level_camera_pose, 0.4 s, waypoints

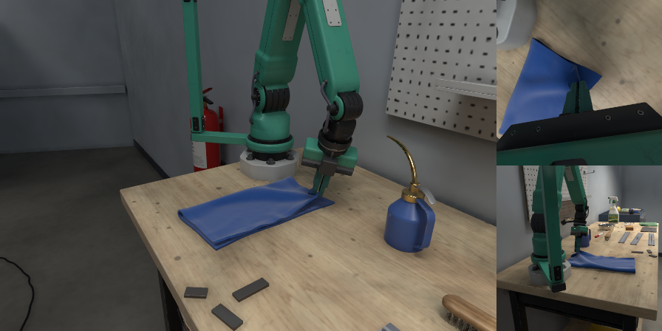R 161 373 735, -13 96 26, 97 17 -17, 3. Camera 415, 0 39 92, 100 1 0
R540593434487596526597517483003

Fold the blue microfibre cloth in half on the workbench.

R542595432487596526597518483018
